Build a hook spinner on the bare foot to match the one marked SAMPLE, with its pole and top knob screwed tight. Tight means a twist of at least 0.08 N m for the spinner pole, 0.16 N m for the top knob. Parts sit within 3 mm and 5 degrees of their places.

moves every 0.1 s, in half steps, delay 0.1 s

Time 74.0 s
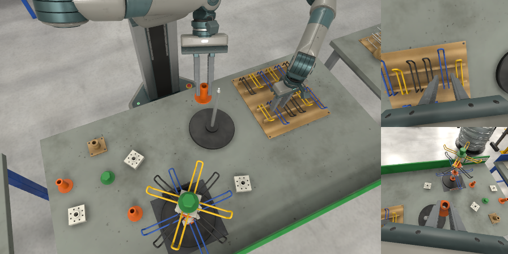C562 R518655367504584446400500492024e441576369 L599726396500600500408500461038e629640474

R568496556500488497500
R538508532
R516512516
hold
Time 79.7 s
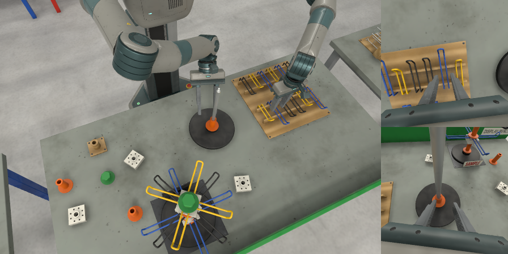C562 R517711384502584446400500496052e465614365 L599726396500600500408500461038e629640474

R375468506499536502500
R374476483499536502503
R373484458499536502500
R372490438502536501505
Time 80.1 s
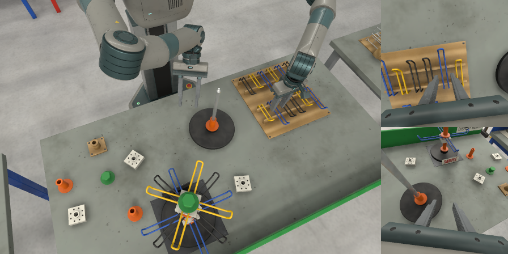C562 R496706384491584446401500516056e453612360 L599726396500600500408500461038e629640474

R373494423502534501500e366486468
R374498415500534500500
R374498412499534502500
R374498412499534502504
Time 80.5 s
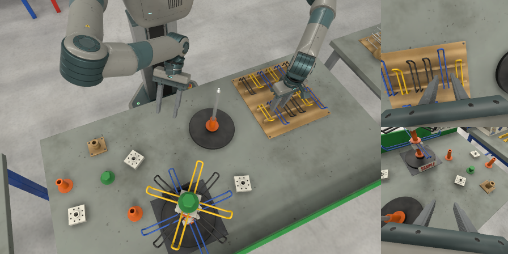C562 R475705371481584449407500536057e428610355 L599726396500600500408500461038e629640474

R377498411500534500500
R377500411500534500500e357494511
R380502409500534500500e370496517
R383504406497534500505e382500521
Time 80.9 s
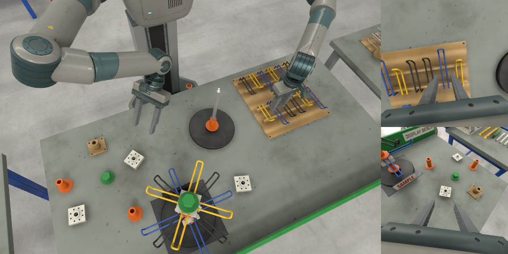C562 R454706355470584455416499554061e402608356 L599726396500600500408500461038e629640474

R390510403497534500500
R396516398498534499503e406526521
R404524394500534500500e424536517
R411530391500534500503e442546512
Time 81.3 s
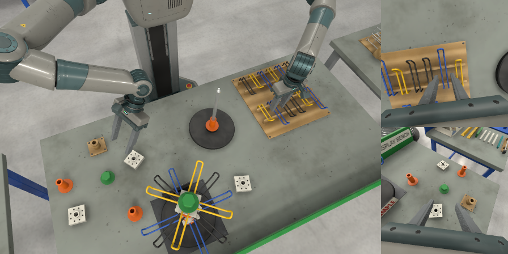C562 R435708337462584462429500571069e384611360 L599726396500600500408500461038e629640474

R416536388499534502500
R422540385497532500504
R426542383497532500500
R426544383497532500503
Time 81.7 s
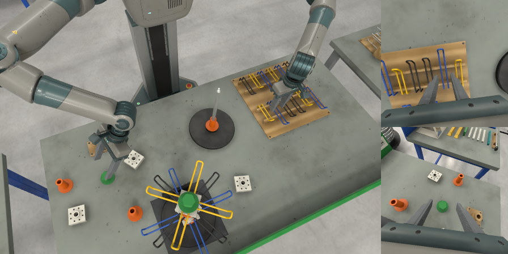C562 R421714317454584471445499584076e380619360 L599726396500600500408500461038e629640474

R429544383498532499500
R431542387498532499503
R440536398497528500500
R450530415497524500500
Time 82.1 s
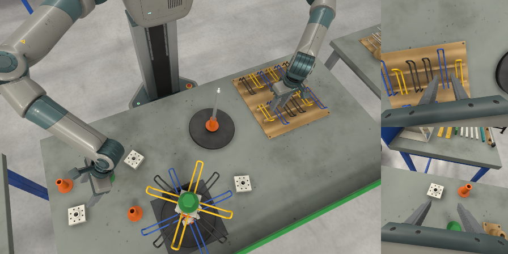C562 R408722297449584481463499593082e385626358 L599726396500600500408500461038e629640474

R466522438496516499500
R478514459496510499500
R491506479
hold
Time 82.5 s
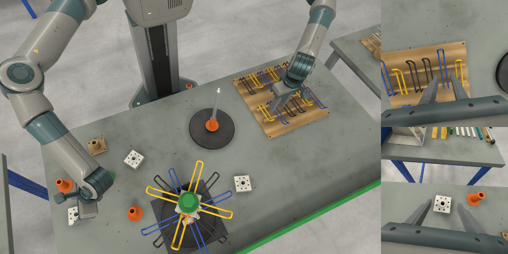C562 R401726286447584486473500596082e390631357 L599726396500600500408500461038e629640474

hold
R503500502500500500500
hold
hold
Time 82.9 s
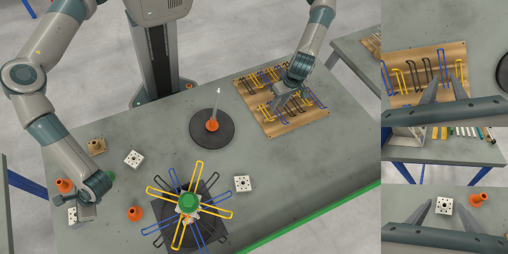C562 R401727286447584485473500596082e391631357 L599726396500600500408500461038e629640474

hold
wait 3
R503496502
hold
hold
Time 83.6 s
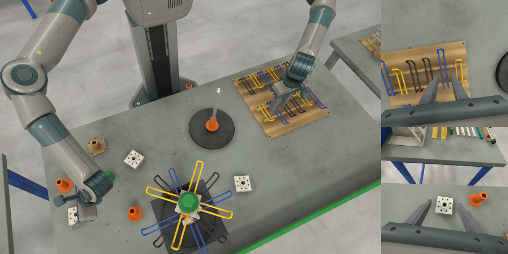C562 R402727286447584486473500596082e391631357 L599726396500600500408500461038e629640474

R500498503
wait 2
R496506502
R493516503
R489530502
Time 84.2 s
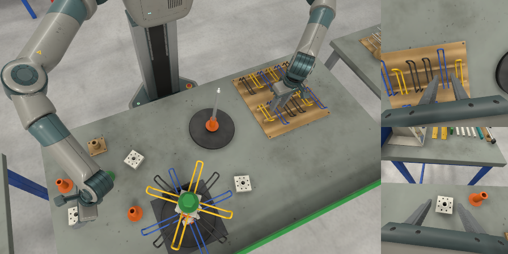C562 R402727286447584486473500596082e391632357 L599726396500600500408500461038e629640474

R487540501
R487536501
R490526503
hold
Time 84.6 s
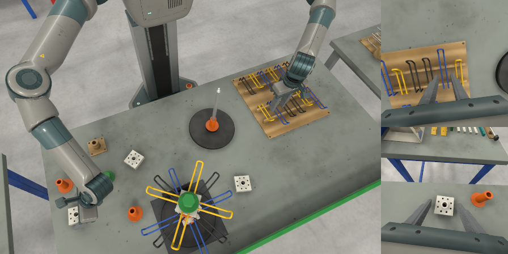C562 R400734286447584486473500596082e392636357 L599726396500600500408500461038e629640474

hold
hold
R499498502500500500460
R499498502500500500460
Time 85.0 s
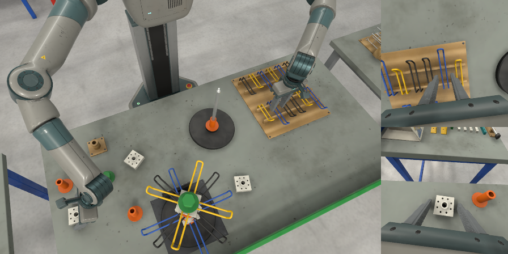C562 R399735286447584486473500596082e392636357 L599726396500600500408500461038e629640474

R499498502500500500460
R500498503500500500490
R500498503500500500490
R500498503500500500490
hold
hold
R499498502
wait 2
R499486502
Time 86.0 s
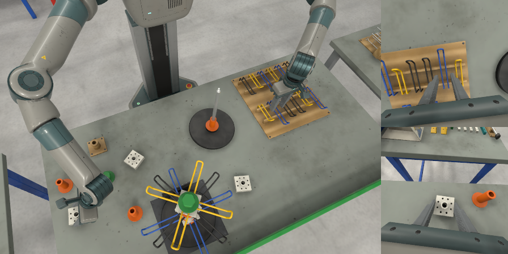C562 R400735286447584486473500596057e392636357 L599726396500600500408500461038e629640474

R502472504
R517450514498494499500
R536434528498488499500e484450501 Le497502493
R563426545500478500500
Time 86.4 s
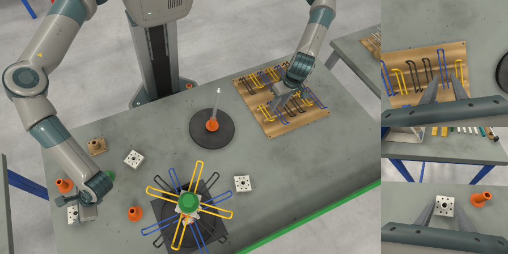C562 R402728287448584483470501595057e389631357 L599726396500600500408500461038e629640474

R586426562502472501500
R602430573502466501500
R609430578502464501500
R610432579502462501500
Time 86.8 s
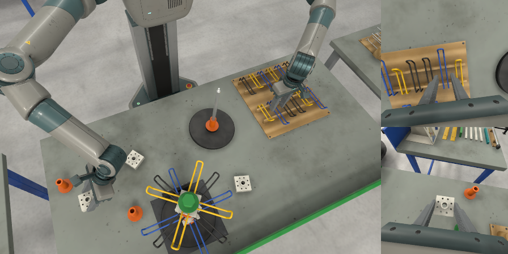C562 R418716298452584473452501588057e387621358 L599726396500600500408500461038e629640474

R613432579503462500500e527452497
R613432579501462498500e535452496
R615430580500464500500
R614430582502462501500
